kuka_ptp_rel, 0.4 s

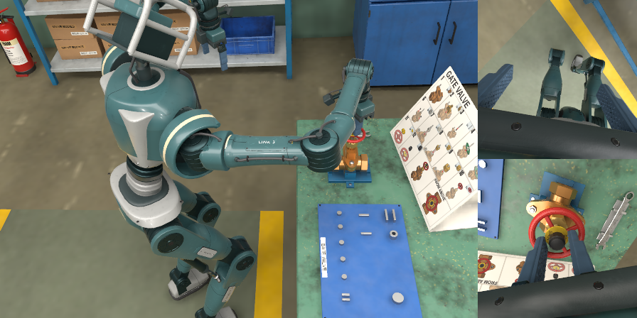R joints 102 49 -97 85 -82 92 -138, 520 -290 189, 0 0 -100, 11 99 0, 28. L joints 111 48 -79 126 -63 102 -98, 314 161 287, 0 0 -100, 0 -100 0, 110. Torso joints 372. Base. Camera -250 -1054 1196, 31 62 -72, 84 -53 -9

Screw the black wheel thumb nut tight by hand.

R: PTP_REL {A1 -0.01, A2 0.00, A3 -0.01, A4 0.00, A5 0.02, A6 -0.02, A7 -0.35}
R: GRIP(12.1)
